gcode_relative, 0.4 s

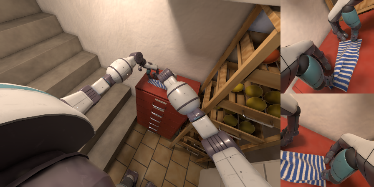R 753 112 154, 13 -3 -99, 96 -26 14, 20, tips 22 37 153, 30 78 155, 6 78 154. L 779 274 155, 9 -11 -99, -68 72 -14, 20, tips 22 -37 154, 30 -78 155, 6 -78 155. Camera 93 35 812, 55 30 -78, 47 -88 0

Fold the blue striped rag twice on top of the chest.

T1 G91 G1 X0.0 Y-1.3 Z0.1 A0.0 B0.0 C0.0 S23.7
T2 G91 G1 X2.3 Y0.5 Z0.1 A0.0 B0.0 C0.0 S25.3
